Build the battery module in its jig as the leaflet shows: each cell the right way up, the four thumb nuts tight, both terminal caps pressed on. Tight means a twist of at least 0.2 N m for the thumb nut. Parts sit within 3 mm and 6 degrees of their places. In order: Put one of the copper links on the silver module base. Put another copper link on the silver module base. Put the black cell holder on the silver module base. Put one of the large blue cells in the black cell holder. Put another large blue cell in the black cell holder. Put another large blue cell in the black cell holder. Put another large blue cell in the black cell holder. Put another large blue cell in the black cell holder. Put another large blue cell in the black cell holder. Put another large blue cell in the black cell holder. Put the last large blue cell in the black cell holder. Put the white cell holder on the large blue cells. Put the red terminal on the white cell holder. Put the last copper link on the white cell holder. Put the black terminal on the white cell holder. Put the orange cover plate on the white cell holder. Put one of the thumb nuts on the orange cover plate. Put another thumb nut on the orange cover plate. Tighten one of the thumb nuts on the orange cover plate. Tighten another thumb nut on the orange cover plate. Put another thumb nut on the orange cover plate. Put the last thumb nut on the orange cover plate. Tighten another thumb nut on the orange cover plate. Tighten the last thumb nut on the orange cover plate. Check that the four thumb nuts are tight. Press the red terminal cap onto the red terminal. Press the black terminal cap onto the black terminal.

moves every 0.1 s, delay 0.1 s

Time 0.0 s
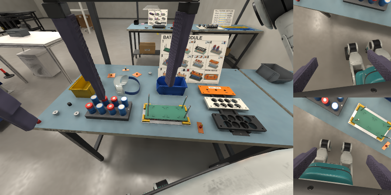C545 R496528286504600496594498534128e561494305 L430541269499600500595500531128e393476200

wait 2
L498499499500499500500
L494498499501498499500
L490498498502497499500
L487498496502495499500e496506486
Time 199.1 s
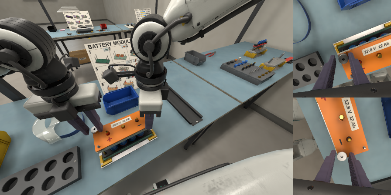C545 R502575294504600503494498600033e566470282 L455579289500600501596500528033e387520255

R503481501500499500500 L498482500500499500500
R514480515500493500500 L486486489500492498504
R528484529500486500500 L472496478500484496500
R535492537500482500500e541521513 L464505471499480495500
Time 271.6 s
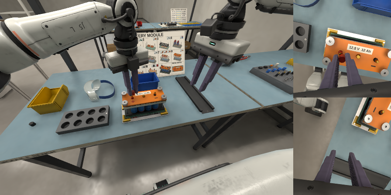C545 R550558323503600505451497587033e614501283 L484572329499600501583500556017e428516278

hold
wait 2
L497503500499500500500
L494505500
L495507500
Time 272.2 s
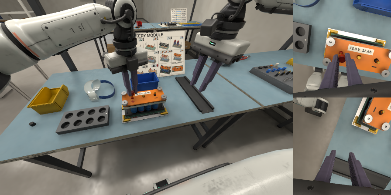C545 R550558323503600505451497587033e614501283 L483572329499600500583500556017e427517278

L498507500
L500507500
L500508500
L499510499
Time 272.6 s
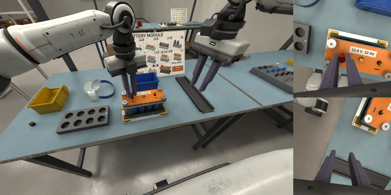C545 R550558323503600505451497587033e614501283 L482575329499600500582500557017e426518278

L499510499
L499508499
hold
hold
R508501502 L498505499
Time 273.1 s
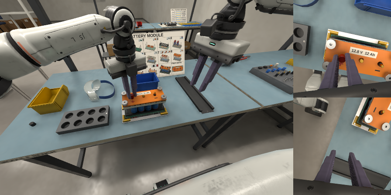C545 R550558323503600505451497587033e614501283 L482577329500600501582500557017e425519279

R518501504 L498502499499500500515
R528501507 L498502499499500501511
R532501509
R528501508
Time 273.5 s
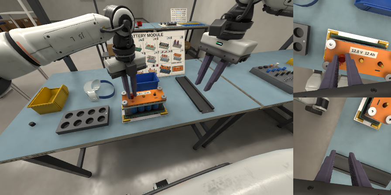C545 R557558325502600505451497587033e618505281 L482577329499600500583501556025e425519278

R520501505 L500499500
R510500502
hold
hold
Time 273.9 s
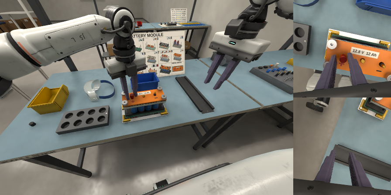C545 R566558327502600505451497587033e622510278 L482577329499600500583501556028e425519278

R500500500 L500498500
L500489500
L497479500
L481480497501500501500
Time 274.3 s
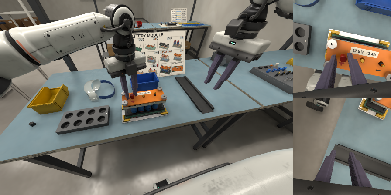C545 R566558327503600505451497587033e622510278 L482575329499600500582501557028e426518278

L462488494503500501504
L450499492503501502500
L446507492503500502500
L447512492503500503500
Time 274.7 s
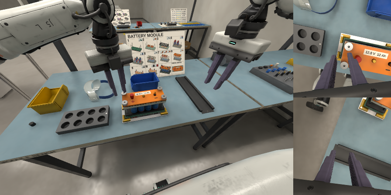C545 R566558327503600505451497587033e622510278 L470569327498600503583500556028e414516274

L448512492503500503505
L447511492503500503505
L445511491503500503503e463505470
L445510491503500503500
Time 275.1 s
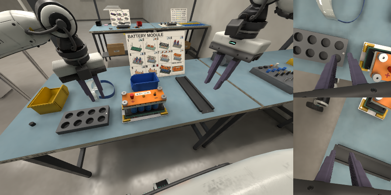C545 R566558327502600505451497587033e622510278 L447574324494599509583500556028e395519263

L446509492503500502500
L446510492503500503500
L446511493504500503500
L447511491504500503500
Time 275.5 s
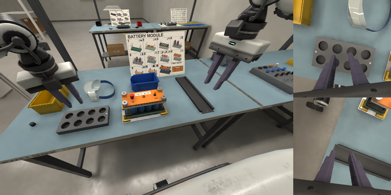C545 R566559327503600505451497587033e622510278 L419579320490598515583500556031e381523248

L447511489503499503500
L448512490503500503504
L448514491504500503500
L447514492504500503500
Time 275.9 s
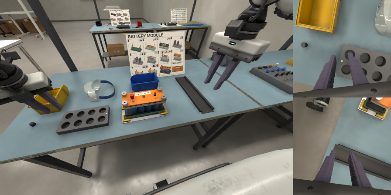C545 R566559327502600505451497587033e622510278 L396584315486597520583500556031e372528232

L446513493504500503500
L447513494504500503500
L452512495503499502500e496503477
L466513497502499502500e498501486
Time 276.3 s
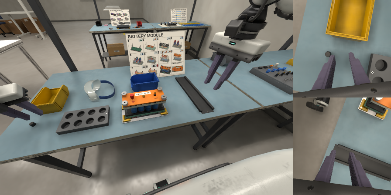C545 R566559327502600505451497587033e622510278 L375589313483595526583500556035e367532218

L481514498502500502500
L492510499
L498503500
hold
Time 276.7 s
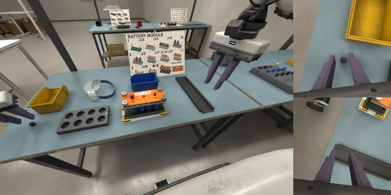C545 R566558327503600505451497587033e622510278 L362595311481594529583500556035e367532213

hold
L501506499
L501512498
L501515498500499500500
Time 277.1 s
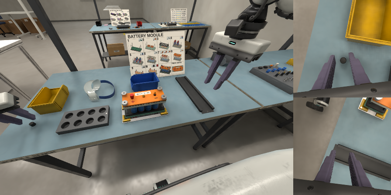C545 R566558327503600505451497587033e622510278 L362597311481594529583500556035e367533213

L500514499
L500510500
L499506500
hold
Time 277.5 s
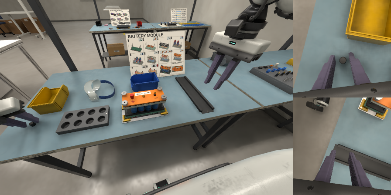C545 R566558327503600505451497587033e622510278 L362601311480594528582500557035e367534213

hold
L500500500501500500474
hold
hold
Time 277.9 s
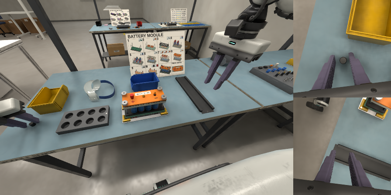C545 R566558327503600505451497587033e622510278 L362602310480594529582500557035e367534213

hold
hold
hold
L500498500
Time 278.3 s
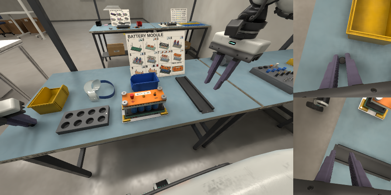C545 R566558327503600505451497587033e622510278 L362602310480594529582500557017e367534213

L501489500
L504479500499501500500
L517474502499504500500
L533473506499507499500
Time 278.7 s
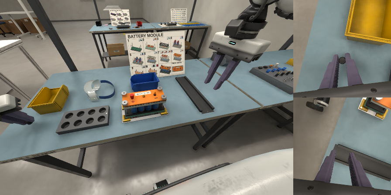C545 R566558327503600505451497587033e622510278 L364596311481594529583500556017e367533213

L541478509498509499500
L546484511498510499500
L549487511498510500500e505490523
L552488510499510500500e507489526
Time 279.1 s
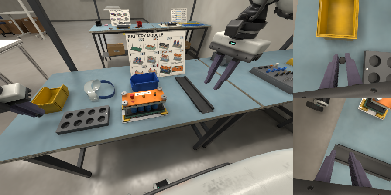C545 R566558327503600505451497587033e622510278 L380588314485594529589500545017e368531219

L554488509499511499500
L553490509499511499500
L552491510499511499500
L552492509499511499500
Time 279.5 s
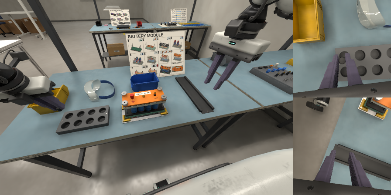C545 R566558327503600505451497587033e622510278 L404583319490595530595501530017e371527231

L552491509500510499500
L553489509500510499500
L553488509500511499500
L552487509500511499500
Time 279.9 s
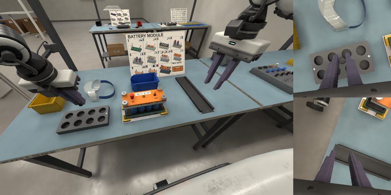C545 R566559327503600505451497587033e622510278 L431578323496595530599500513017e379524245

L551488509500511499500e525488528
L550489508500511499500
L551489508501511500500
L552488508501510499500
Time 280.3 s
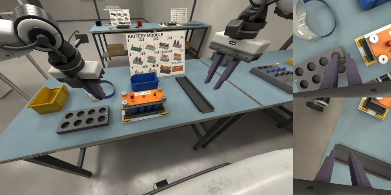C545 R566558327503600505451497587033e622510278 L454572327502595530600500496017e390519258

L552486509501510499500
L552486509501511499500
L553487509502511499500
L554489509502511499500
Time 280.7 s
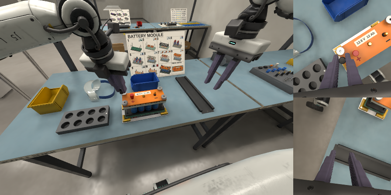C545 R566558327503600505451497587033e622510278 L475567330506595530598499482017e405516269

L553489508502510500500
L551491508502510500500
L550498508502511499500
L546506508502510499500
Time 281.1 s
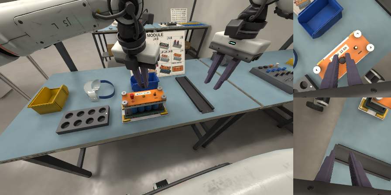C545 R566558327503600505451497587033e622510278 L502562334512595530593500464017e424513277

L529514506502506499500
L512518504
L502513502
hold
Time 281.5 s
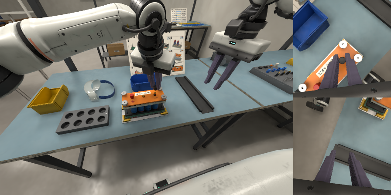C545 R566558327503600505451497587033e622510278 L513568336515594531590500457017e434516279

hold
hold
hold
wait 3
L499506500500501500500
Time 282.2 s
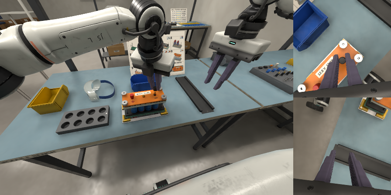C545 R566558327503600505451497587033e622510278 L513569336515594531590499457017e434516279

L499511500
L500511500
L500509501501500500500
L500509501
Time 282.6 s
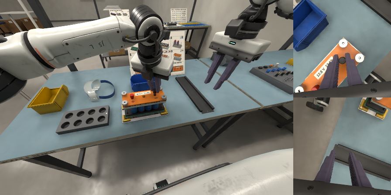C545 R566558327503600505451497587033e622510278 L513573336515594531590500457017e433518280

L499510500
L498509500
L498510501
L498511501
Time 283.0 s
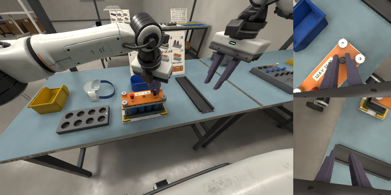C545 R566558327503600505451497587033e622510278 L513575336516593532590499456017e432520280

hold
hold
L499507501
L499504501498500501514
L499504501499500501511
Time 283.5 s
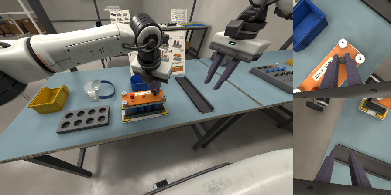C545 R566558327503600505451497587033e622510278 L513575336517593533590499456017e432520280

hold
hold
L501498501
L500488500
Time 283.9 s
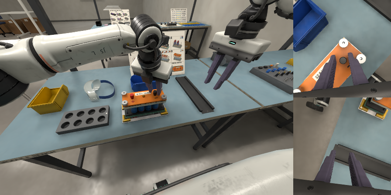C545 R566558327503600505451497587033e622510278 L513576336515594531590500457028e432520280

L498479498
L488471493
L478465487
L471466481
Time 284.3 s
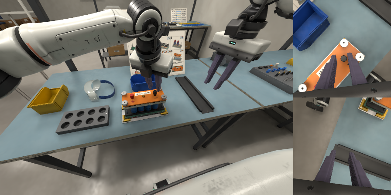C545 R566558327503600505451497587033e622510278 L511567335515594532590500456028e431516279

L469470479
L474479483
L482488488
L491495494
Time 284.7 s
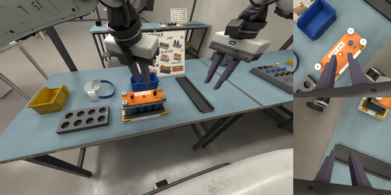C545 R566558327503600505451497587033e622510278 L499554327516593532590500456028e419510274

L497499498
hold
hold
hold
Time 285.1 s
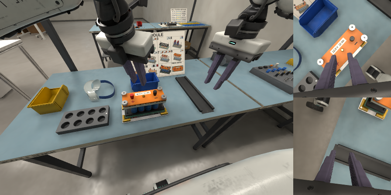C545 R566558327503600505451497587033e622510278 L496553325516594532590500456028e416509273

hold
hold
hold
hold
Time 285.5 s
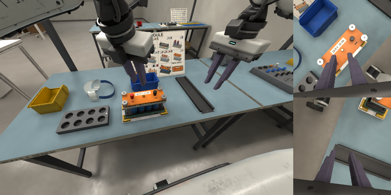C545 R566558327503600505451497587033e622510278 L496553325515594532590500456028e416509273

hold
hold
hold
hold
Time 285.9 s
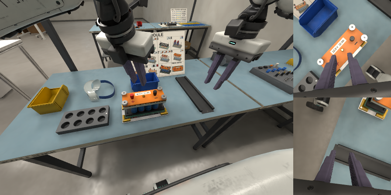C545 R566558327503600505451497587033e622510278 L496553325515594532590500456028e416509273

done
